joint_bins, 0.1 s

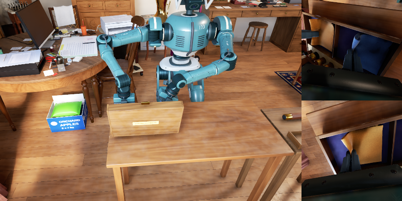R joints 84 70 -103 95 -94 72 -154, 437 -408 789, -1 0 -100, 0 100 0, 3. L joints 77 -9 -98 64 -90 50 -109, 437 -226 805, 0 -50 -86, 0 86 -50, 2. Torso joints 337. Base. Camera 1341 -342 1529, -81 7 -59, 8 100 0

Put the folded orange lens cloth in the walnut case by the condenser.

127 129 128 128 128 126 127 41 124 125 129 122 128 124 124 2 128 128 128 128
